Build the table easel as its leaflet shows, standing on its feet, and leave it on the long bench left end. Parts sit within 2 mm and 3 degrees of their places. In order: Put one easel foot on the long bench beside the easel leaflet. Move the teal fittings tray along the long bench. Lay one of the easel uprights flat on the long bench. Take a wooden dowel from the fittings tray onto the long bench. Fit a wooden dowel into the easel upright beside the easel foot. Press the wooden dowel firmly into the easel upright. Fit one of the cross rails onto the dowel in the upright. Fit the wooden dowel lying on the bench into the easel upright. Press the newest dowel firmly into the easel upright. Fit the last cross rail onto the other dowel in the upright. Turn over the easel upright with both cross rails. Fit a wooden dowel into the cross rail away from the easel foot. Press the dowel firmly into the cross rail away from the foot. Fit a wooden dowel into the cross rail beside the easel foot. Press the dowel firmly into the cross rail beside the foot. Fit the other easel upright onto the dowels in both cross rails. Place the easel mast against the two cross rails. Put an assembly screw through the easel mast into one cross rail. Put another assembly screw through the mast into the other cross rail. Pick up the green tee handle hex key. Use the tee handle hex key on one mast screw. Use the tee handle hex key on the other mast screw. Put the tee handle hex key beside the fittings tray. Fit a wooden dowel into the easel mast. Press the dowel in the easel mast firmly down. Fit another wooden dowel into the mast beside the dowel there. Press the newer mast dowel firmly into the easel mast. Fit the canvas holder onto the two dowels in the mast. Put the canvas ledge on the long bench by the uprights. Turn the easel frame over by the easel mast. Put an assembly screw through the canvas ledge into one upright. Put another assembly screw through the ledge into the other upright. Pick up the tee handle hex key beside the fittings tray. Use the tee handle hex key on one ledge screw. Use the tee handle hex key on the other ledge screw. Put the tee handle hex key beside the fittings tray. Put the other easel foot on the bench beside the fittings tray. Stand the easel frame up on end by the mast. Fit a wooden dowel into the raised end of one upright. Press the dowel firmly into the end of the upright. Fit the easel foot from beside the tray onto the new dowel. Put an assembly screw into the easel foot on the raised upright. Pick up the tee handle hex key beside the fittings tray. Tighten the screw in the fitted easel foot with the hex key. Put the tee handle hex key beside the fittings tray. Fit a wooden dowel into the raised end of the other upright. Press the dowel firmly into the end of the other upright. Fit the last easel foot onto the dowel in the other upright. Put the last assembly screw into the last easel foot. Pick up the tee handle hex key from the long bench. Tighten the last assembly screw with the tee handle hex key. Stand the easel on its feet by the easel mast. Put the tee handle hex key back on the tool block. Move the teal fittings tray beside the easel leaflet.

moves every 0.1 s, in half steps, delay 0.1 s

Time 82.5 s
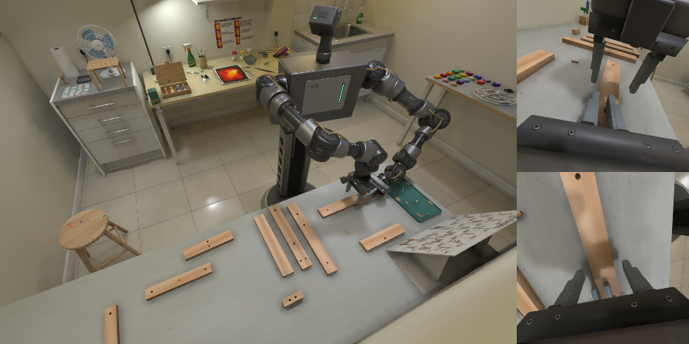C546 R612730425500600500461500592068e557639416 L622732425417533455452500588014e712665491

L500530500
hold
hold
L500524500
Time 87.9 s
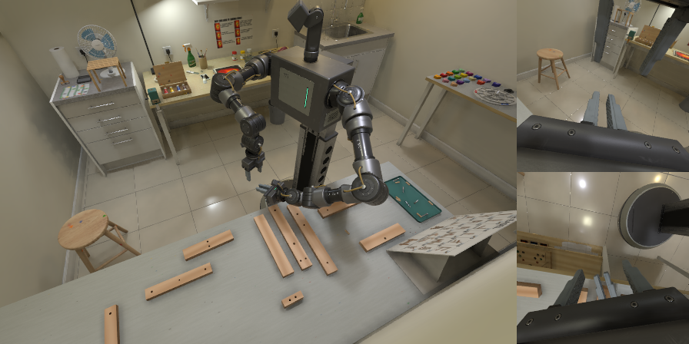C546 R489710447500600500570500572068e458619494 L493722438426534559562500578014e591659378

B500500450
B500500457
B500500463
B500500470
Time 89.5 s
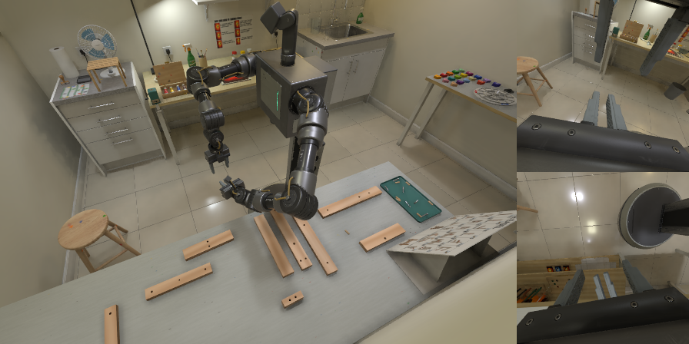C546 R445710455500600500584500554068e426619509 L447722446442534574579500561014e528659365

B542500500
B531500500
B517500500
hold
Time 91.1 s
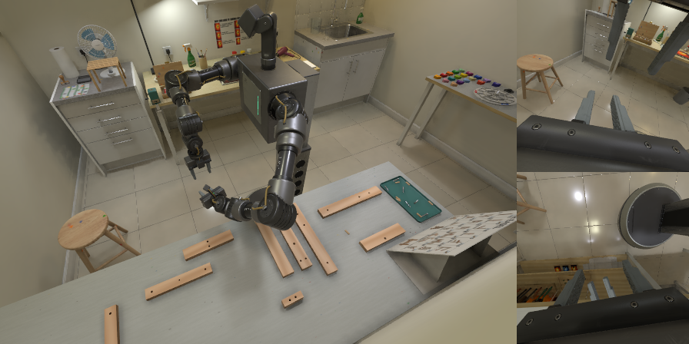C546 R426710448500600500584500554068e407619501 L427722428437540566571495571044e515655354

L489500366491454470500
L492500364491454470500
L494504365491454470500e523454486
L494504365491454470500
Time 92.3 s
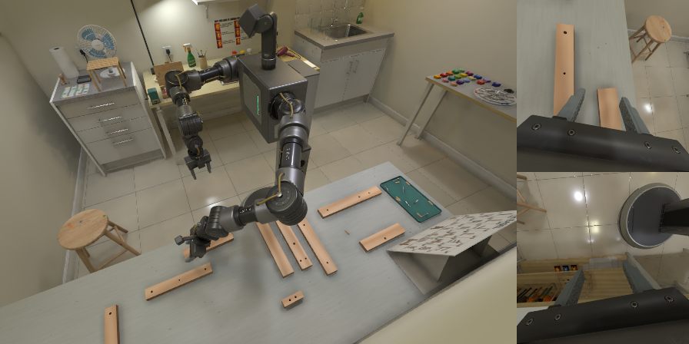C546 R426710448500600500584500554068e407619501 L424724351446584497481492598063e516636349

L486526420493474481500e426508517
L481538450496484487500
L483538473497492493500
L490528490
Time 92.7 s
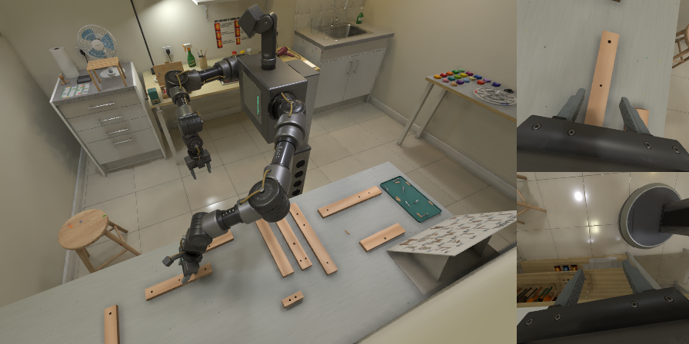C546 R426710448500600500584500554068e407619501 L421729333460590484461499592063e502637353

hold
hold
hold
hold
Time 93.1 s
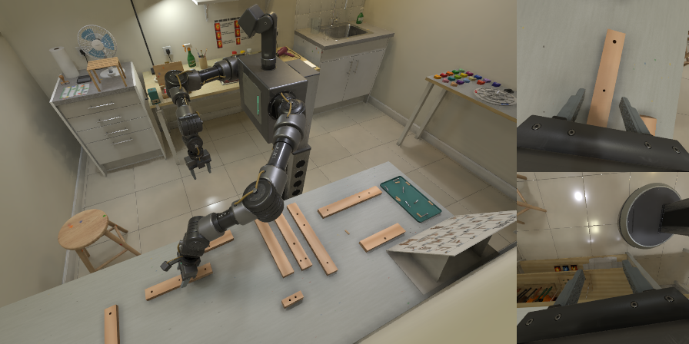C546 R426710448500600500584500554068e407619501 L420731332461591483460500592063e501638353

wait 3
L498498502
hold
hold
L500500500
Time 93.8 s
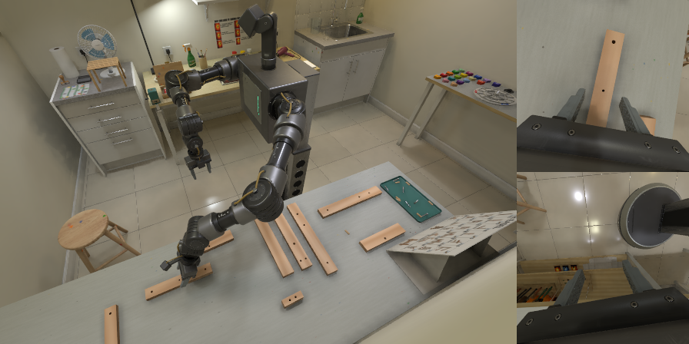C546 R426710448500600500584500554068e407619501 L420731332461590483460500592063e500638354

hold
L500506500
L496518499
L490530498
L488536498
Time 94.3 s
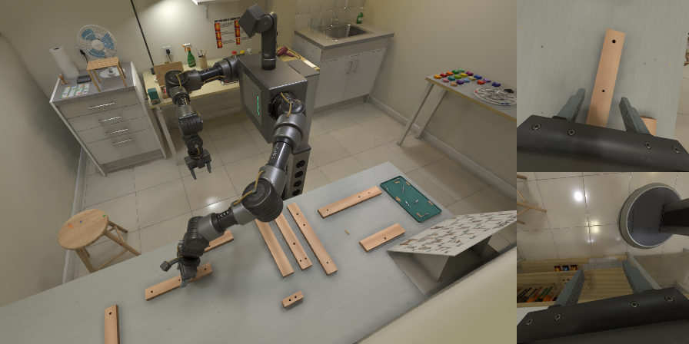C546 R426710448500600500584500554068e407619501 L420733332461591483460500592063e500639354

L488534498
L492524499
L496512499
L498504500500500500500
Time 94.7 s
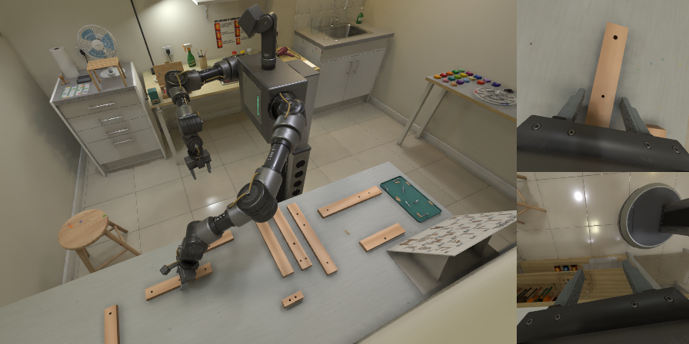C546 R426710448500600500584500554068e407619501 L417739331461591483461500592063e496644356

hold
hold
hold
R500500500500500500492 L500498500500500500460
L500498500500500500460
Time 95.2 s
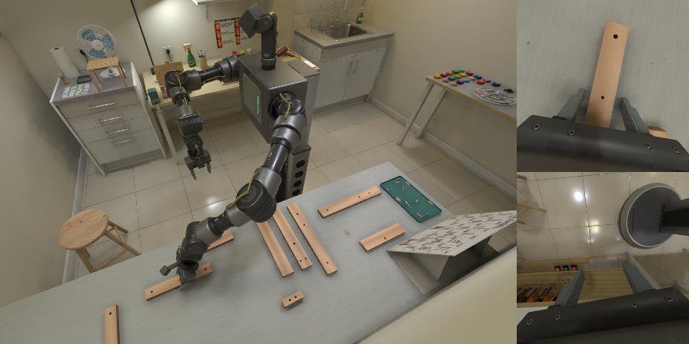C546 R426710448500600500584500553068e407619501 L417740331461591483461500592063e495644357

L500498500500500500460
L500500500500500500460
L500500500500500500461
hold
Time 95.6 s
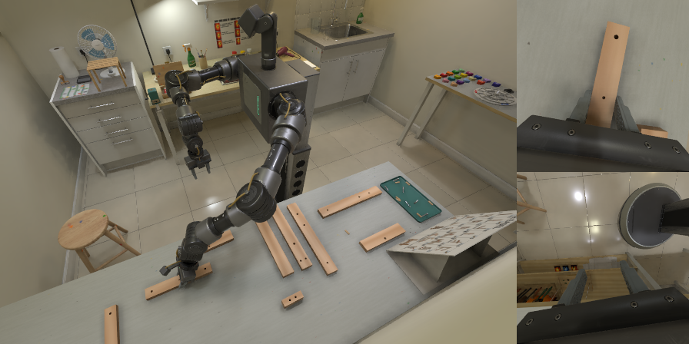C546 R426710448500600500584500554060e407619501 L417740331461591483461500592039e495644357

R500496502496498501500 L502492500
R497488506489496502500 L502480500
R490474510479492502500 L498460512504500501500
R484458520467488504500 L492444535512498500500
R479446527456484506500 L486436569524496500500
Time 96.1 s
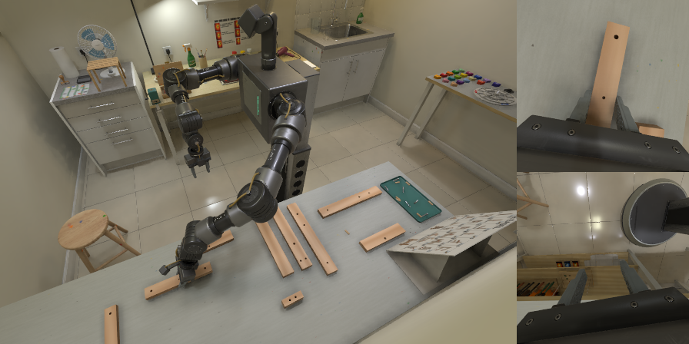C546 R425707448499599490582507556060e401616510 L417735332461591485460498592039e497640355

R478438531450480505500 L480436598534496502500
R478432531448480505500 L475440617542494501500
R479428529448480507500 L474440623546494502500
R481426529448480507500 L472440623546494502500
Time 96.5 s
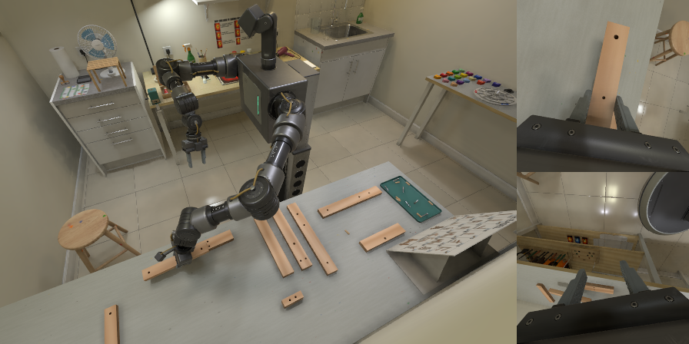C546 R421696454498592461575527561060e391615529 L414724349460592502458480588039e498637354

R481426529446480507500e472534659 L474438625546494502500e494490501
R482428531446480507500 L476438626548494503500e492496501
R480428531448480507500 L476436624548494503500e496500501
R480426531448478507500 L476438624548494503500
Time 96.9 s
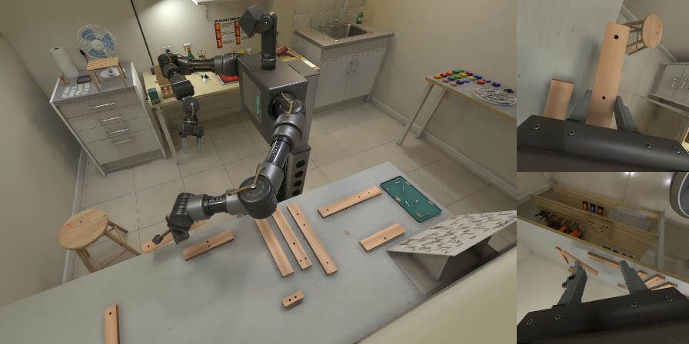C546 R417681459501573431565552556060e385620559 L408713373458586528454453576039e497635354

R478426533448478507500 L474438621546494502500
R478424535446480507500 L474436621548494503500
R479424537446480507500 L474434621548494503500
R481426537448480507500 L474432621548494503500
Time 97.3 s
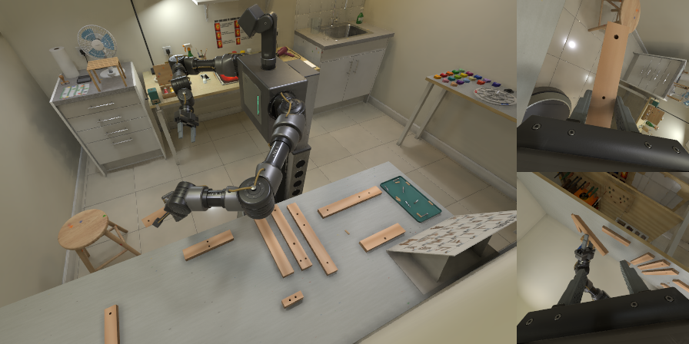C546 R413664467510541409554574540060e390636593 L403699399455571554452429552039e495639356

R482434535452482506500 L475432619546494502500
R485452526462486505500 L477434616546494502500
R491472515475490502500 L477436616548494504500e487542516
R495488505488494500500 L478438614548494504500
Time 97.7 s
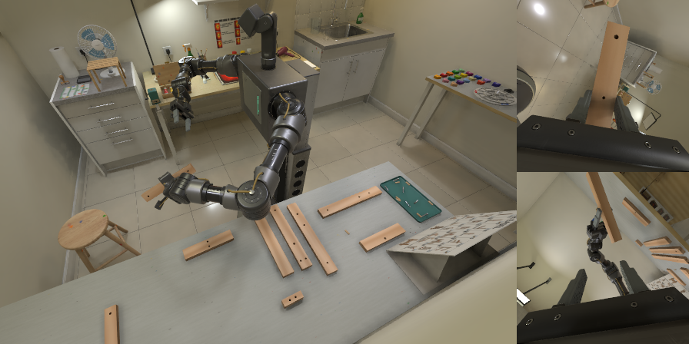C546 R409653473519514403547586522060e396642604 L398686423451550571451417525039e492646358

L476436613548492503500
L476436613546492502500
L476438610542494503500
R502500500 L482446592536496502500
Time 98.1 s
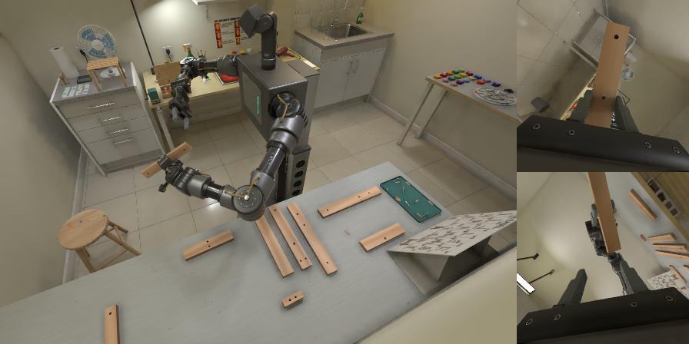C546 R409652473521511403547586520060e396642605 L393675443447528580452412499039e489654363

L484462564528496503500
L492478535516496501500
L498490514508498501500
hold
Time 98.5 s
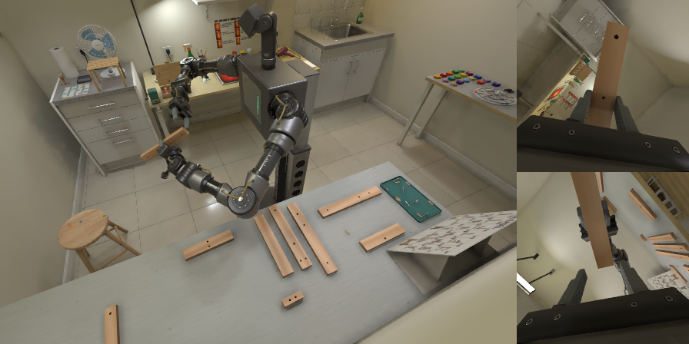C546 R409652474521511403547586520060e396642604 L390667457445511582453414480039e484663369

L500500500
hold
hold
B493500500
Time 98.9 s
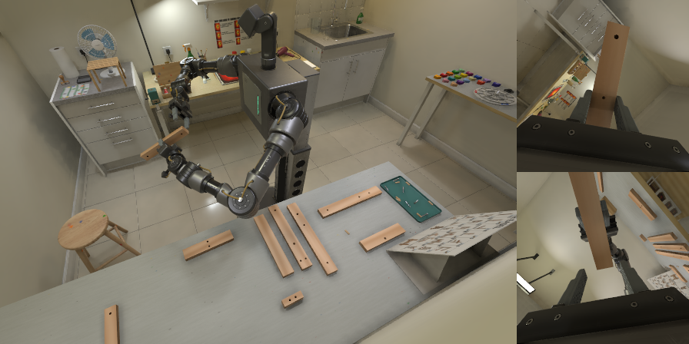C546 R409652473521511403547586520060e396642604 L390667457445511583453414480039e484663370

B480500501
B466500502
B454500502
B446500502
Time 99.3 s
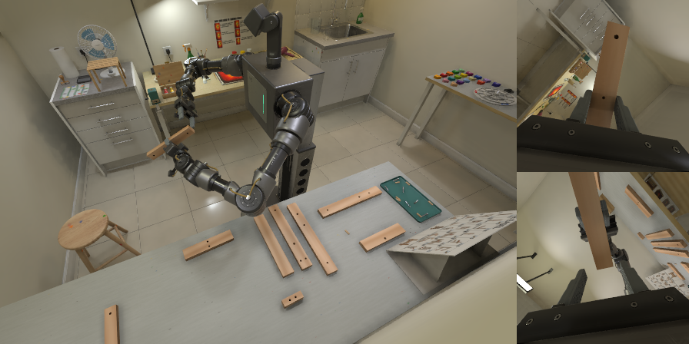C546 R421652478522511403547586520060e408642609 L402667462444511582453414479039e497663375

B441500502
B440500503
B444500503
B451500503
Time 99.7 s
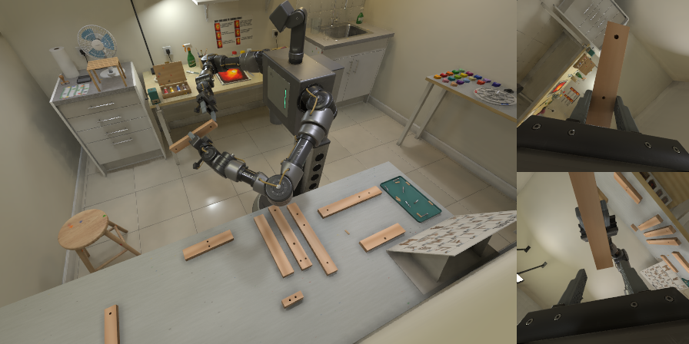C546 R443652487522511403547586521060e426642616 L423667470444511582454414479039e515663382

B460500502
B473500501
B487500500
R491504496 B497500503
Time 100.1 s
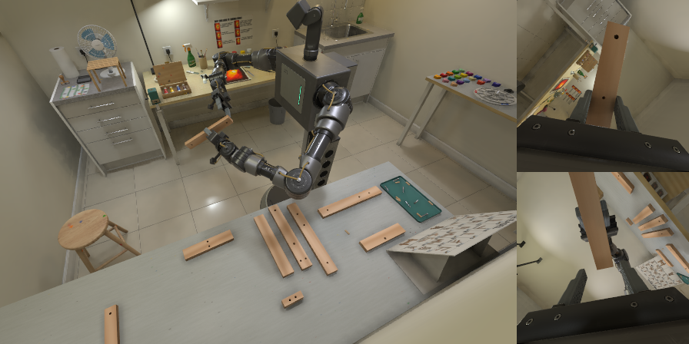C546 R458651493522511403546586521060e441642623 L438666476443511582454414479039e532663389

B501500508
B501500515
B500500522
L508496499 B500500529
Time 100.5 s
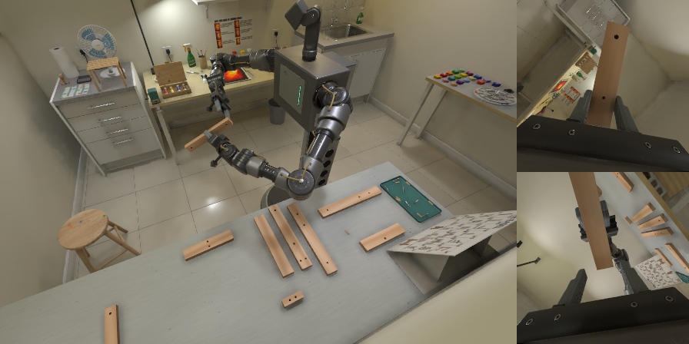C546 R458652488527511404546586523060e438642618 L440667470440511579454414477039e539663388

R504498499 B500500535
B500500541
B500500547
R500500498 B501500553
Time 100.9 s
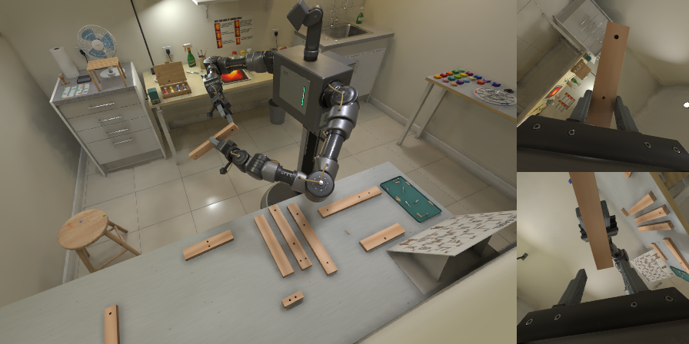C546 R463652476536511408543586527060e431642606 L447667457432511573457414473039e551663386

L502498498 B500500558
B500500563
L502498498 B500500567
R502500500 B500500570
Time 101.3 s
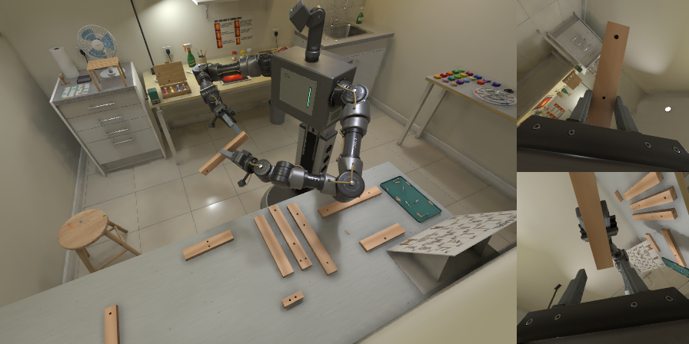C546 R475652458553511416537586535060e420642581 L462667436420511559463414465039e577663385

B500500574
B500500578
B500500580
B500500582
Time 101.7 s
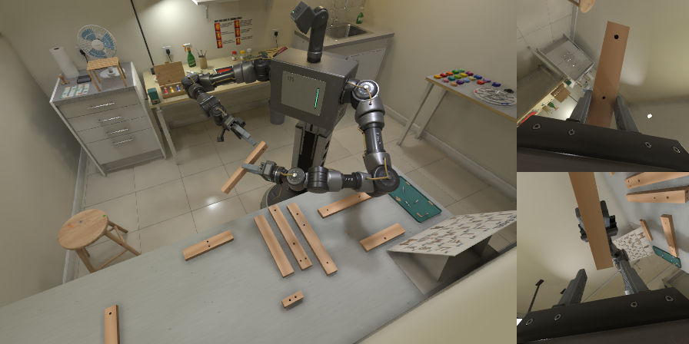C546 R494652438571511430528586542060e412642546 L486667414409511539472414458039e609663391

R502498500 L502500500 B500500584
B500500584
B500500584
B500500583
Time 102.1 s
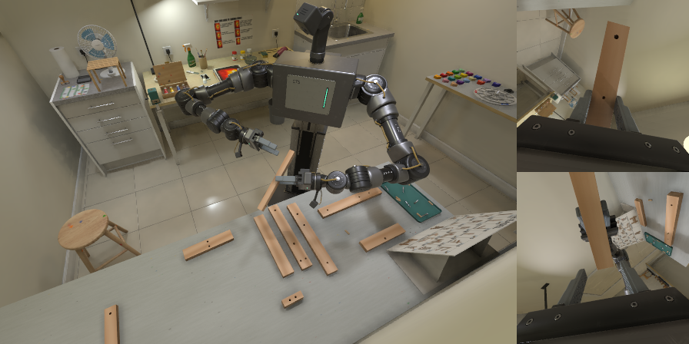C546 R519652422586511450517586548060e413642506 L518667397402511515483414452039e643663406

B500500582
B500500580
B500500579
B500500576
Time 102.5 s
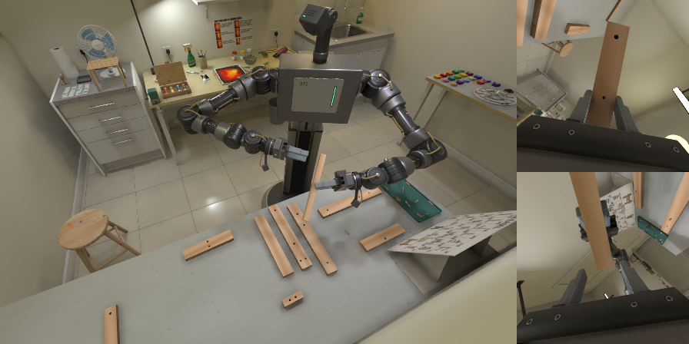C546 R551652413596511476503586551060e428642460 L557667389401511487497414449039e677663435

B500500573
B500500569
R498500502 L498498502 B500500566
B500500559
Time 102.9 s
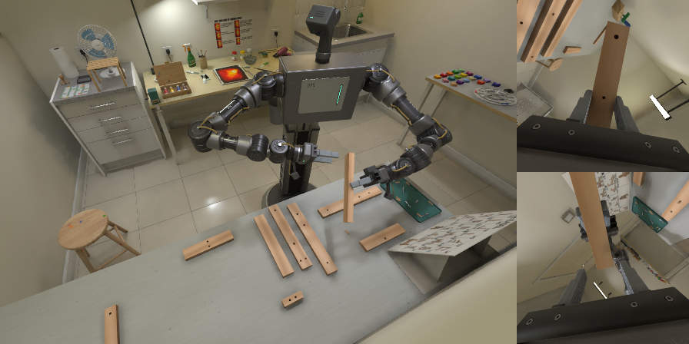C546 R573652412599511495493586551060e441642438 L584667389406511468507414450039e691663454

B500500555
B500500550
B500500544
B500500537
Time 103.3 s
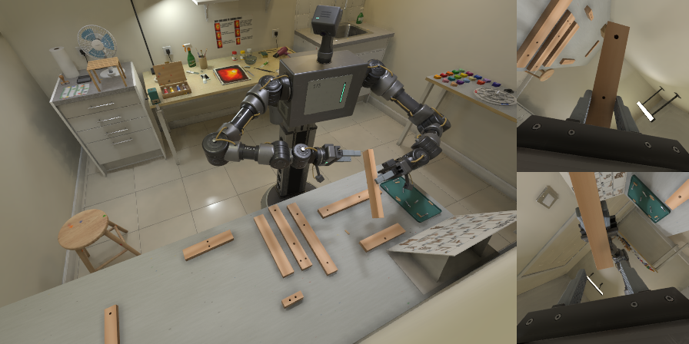C546 R592652415599511511485586549060e458642417 L606667394412511454515414451039e702663476

R498500500 L498498500 B500500531
B500500525
B500500518
R496498499 L496500499 B500500511
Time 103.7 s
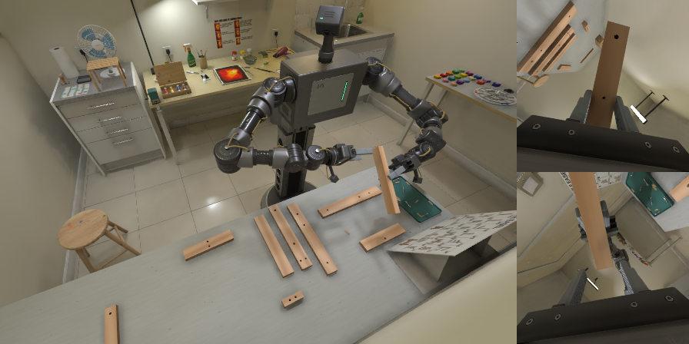C546 R602652417597511519481586547060e470642407 L618667397416511446519414453039e707663489

hold
hold
hold
R500500502
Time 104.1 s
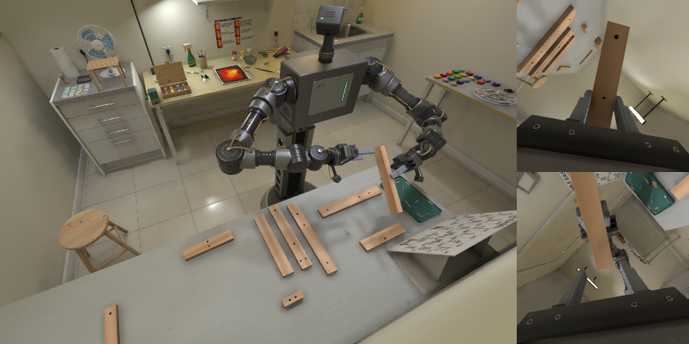C546 R603652417597511521480586547060e472642405 L619667398417511445520414453039e707663492

hold
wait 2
R500500500
hold
hold
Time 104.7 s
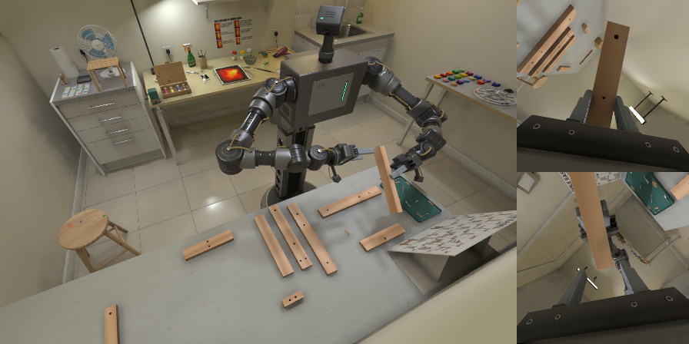C546 R603652417597511521480586547060e472642405 L619667398417511445520414453039e707663492

R506500503
R515500505
R531502508
R545506508
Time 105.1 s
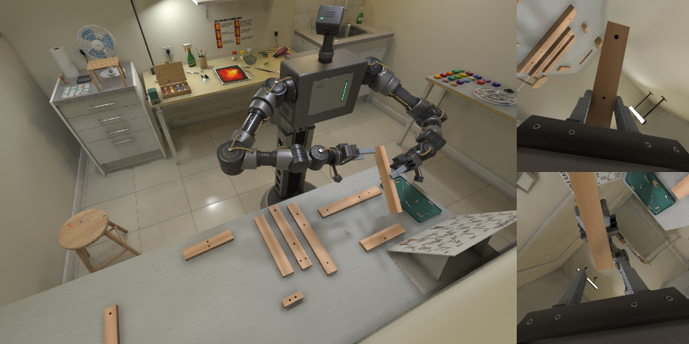C546 R605652418597511521480586547060e473643405 L619667398417511445520414453039e707663492

R553508509
R553508509
R541504507500502498500
R525502507
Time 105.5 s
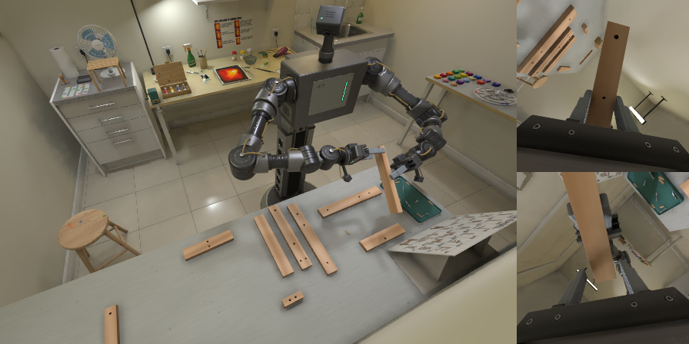C546 R615654420597511521480586547060e483646401 L619667398417511445520414453039e707663492

R511500504
hold
R500500500
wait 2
R500500500500500500460
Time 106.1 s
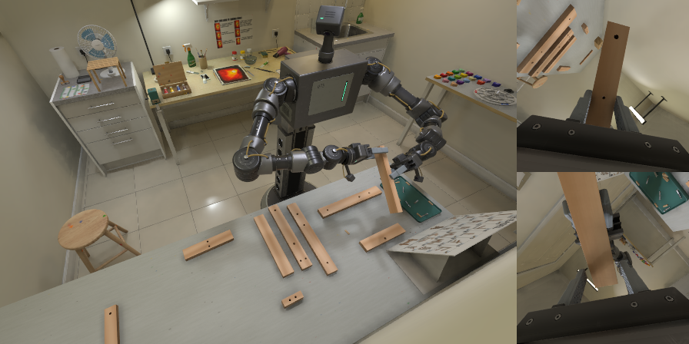C546 R618654420597510520481586547060e487647401 L619667398417511445520414453039e707663492

R500500500500500500460
R500500502500500500460
R500500502500500500460
R500498500500500500460
hold
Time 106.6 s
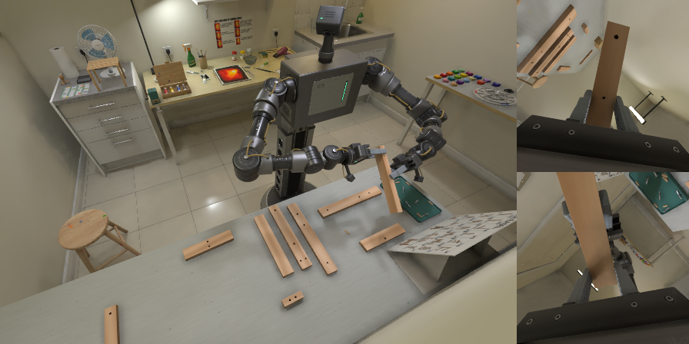C546 R618654420597510520481586547040e487647401 L619667398417511445520414453039e707663492

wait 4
L500500502500500500523
hold
hold
L500500500
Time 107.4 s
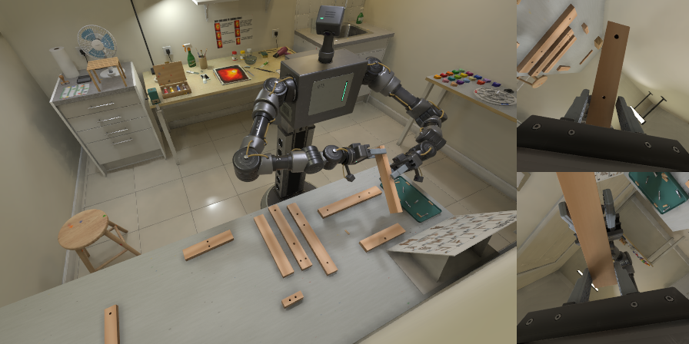C546 R618654420597510520481586548039e487647401 L619667398417511445520414453056e707663492

hold
hold
L506498503
R500500502 L514498511
R500508502495498505500 L531496522
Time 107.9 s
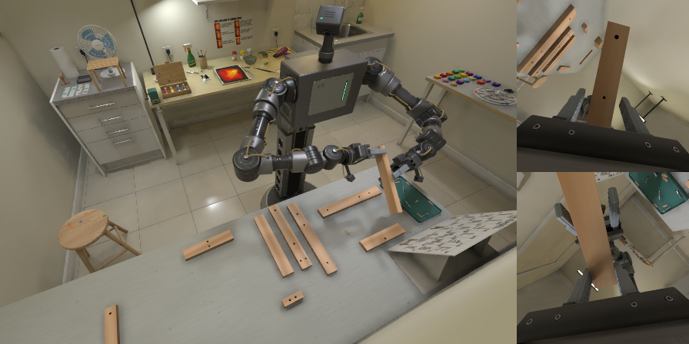C546 R618654420597510520481586548039e487647401 L619667398417511445520414453062e708663492

R503524507492494513500 L548494537498502498500
R506544509486490522500 L561494547495506491500
R511566516480484533500e538460480 L560498553489512480500
R513580517475480540500e555448475 L551502554484520467500
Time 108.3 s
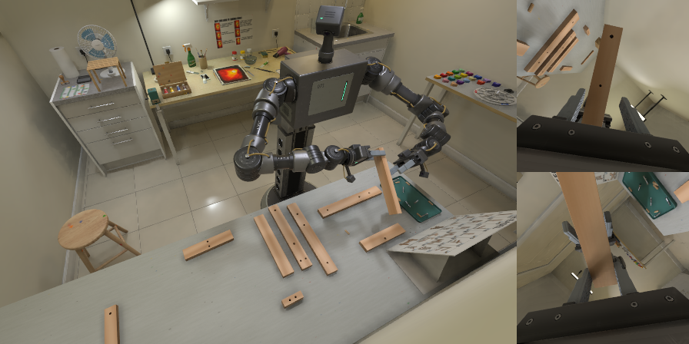C546 R618658421596519523473586543039e489645399 L628666404417512446518413454062e713661500

R511586516472480544500e567446475 L541506554478528453500
R510588514470480543500e577450479 L535508557475532447500
R508588512470480543500 L530508558473534444500
R506586509470480543500 L532510561474534442500
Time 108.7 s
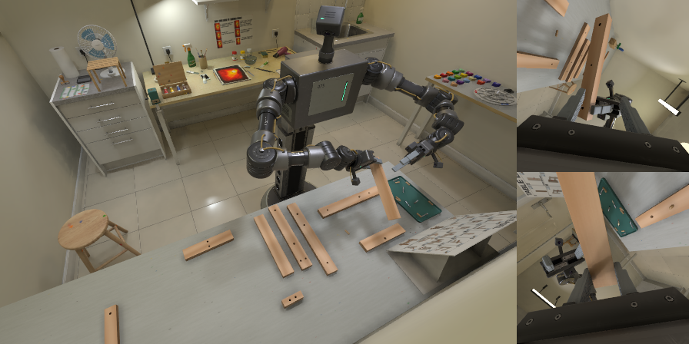C546 R621675424582549529445580522039e501635395 L637667415415529457485407466062e720648505

R506584509472480546500 L534512559474534442500
R506580511472480546500 L537512557476534443500
R506580511472480544500 L537514557476534443500
R504582511470478543500e625466516 L538512558474534442500
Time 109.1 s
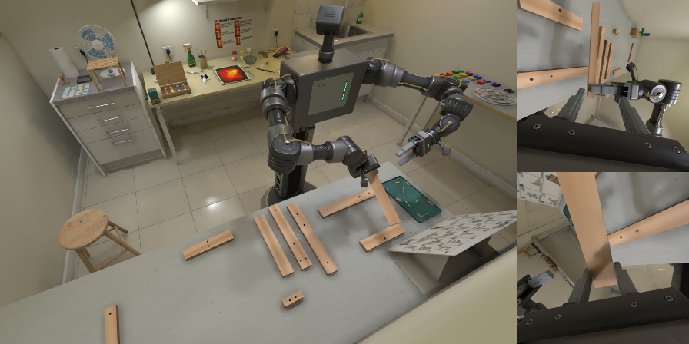C546 R622694426556579527419558496039e527626394 L644669428424558469441419494062e724631507

R502584511470478543500e633470530 L537512555474534442500
R502582513470480543500 L539510554475534445500
R502578511470480543500 L541508554473534444500
R503574509473480540500 L541508552473534444500
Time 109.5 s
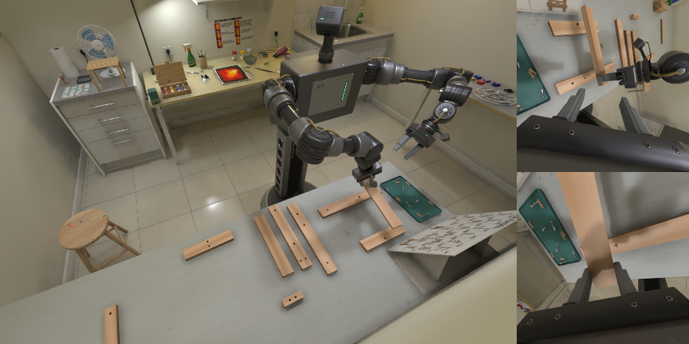C546 R623709428530594518409533477039e547622399 L651671438441576472419445519062e725624509

R503568505475482536500 L541508552474534442500
R504564503481488527500 L540506550475532445500e500462512
R502562502487492518500 L539504545477530447500e500454514
R500552502492496509500 L532502538479526456500e497450516
